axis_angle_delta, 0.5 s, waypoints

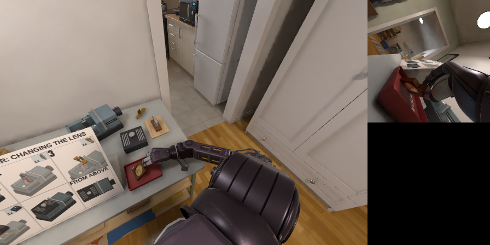R 403 -146 56, 58 55 -60, 14 66 74, 8, tips 13 26 105, 20 47 105, 6 46 104, -9 36 47, -18 35 43. Base. Head -48 47. Camera 103 -62 612, 45 -50 -74, -74 -67 0

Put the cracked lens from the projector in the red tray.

position: 0.0 -0.1 -0.5; rotation: -0.92 0.28 -0.27 0.1; gripper: 0.0; thumb: 0.1 1.2 -0.3; index: -0.1 -0.5 -0.2; middle: -0.1 -0.4 -0.2; ring: 0.0 -0.1 0.0; little: 0.0 0.0 0.0
base: 0.0 0.0 0.0
head: 0.2 -0.1
